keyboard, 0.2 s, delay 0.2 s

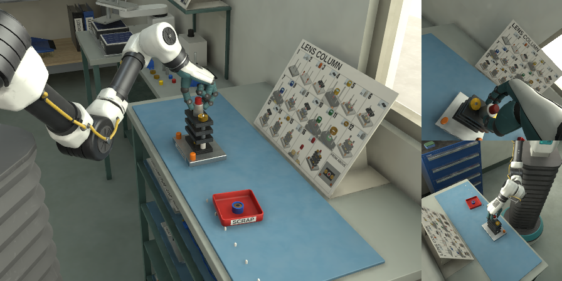R -28 568 1157, 1 100 -3, 93 1 38, 20, tips 14 28 124, 24 63 125, 6 64 125, -10 43 56, -22 42 51. Base. Camera 1593, 1 51 86, 100 -1 0

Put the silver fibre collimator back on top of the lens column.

> x15
